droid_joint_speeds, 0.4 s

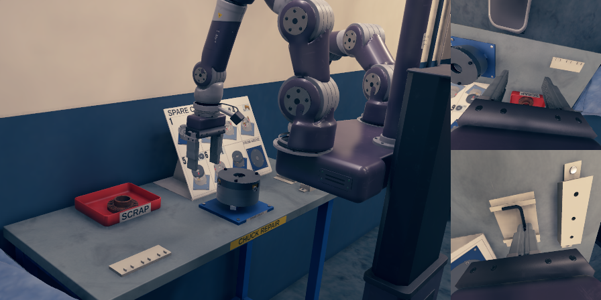R joints 22 50 40 75 1 16 -114, 421 -333 20, 0 0 -100, -100 -2 0, 5. L joints 8 10 28 126 -1 17 -6, 322 228 214, 0 1 -100, -2 100 1, 70. Torso joints 862. Base. Camera -486 1050 616, 64 -71 -30, -73 -68 7

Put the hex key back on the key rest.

[0.00, 0.03, 0.00, -0.02, 0.00, -0.01, 0.00, 1.00, 0.00, 0.00, 0.00, 0.00, 0.00, 0.00, 0.00, 0.25, 0.000, 0.000, 0.000, 0.000]
